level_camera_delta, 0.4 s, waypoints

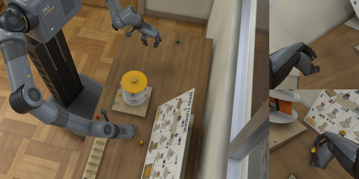R -68 1323 510, -3 98 22, 100 2 4, 10, tips 17 27 108, 25 63 109, 6 44 65, -13 41 58. L 61 1181 950, 3 100 0, -99 3 10, 30, tips 17 -23 124, 26 -70 125, 6 -70 124, -13 -40 67. Base. Camera 1337, -2 87 49, 100 2 0

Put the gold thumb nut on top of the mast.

R501498495442499484490t501505498i499492497m500501498r500501499 L500500500500500500501t500500500i500500500m500500500r500500500 B500500500
